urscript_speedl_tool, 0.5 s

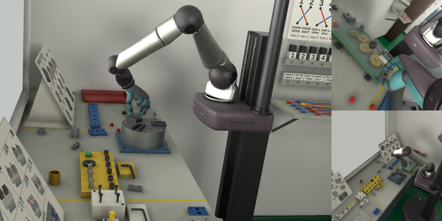R -59 561 1723, 1 100 0, 88 -1 47, 20, tips 14 29 124, 24 64 125, 6 63 125, -10 43 56, -22 42 51. Base. Camera 631, 3 30 95, 99 -11 0

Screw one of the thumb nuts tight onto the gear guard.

speedl(in_tool([-0.001, -0.001, -0.001, 0.02, 0.00, 0.01]), a=5)
rq_move(156)
set_thumb([-0.005, -0.061, 0.012])
set_index([0.004, 0.048, 0.008])
set_middle([0.000, 0.038, 0.005])
set_ring([0.000, -0.003, 0.005])
set_little([-0.001, -0.002, 0.002])
set_base([0.000, 0.000, 0.000])
